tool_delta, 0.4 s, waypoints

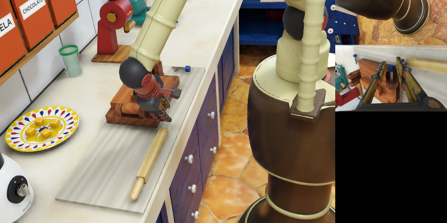R -93 724 1029, 16 83 53, -24 56 -79, 33. Camera 800, -7 58 81, 99 11 0

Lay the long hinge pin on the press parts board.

R487493505446500500500
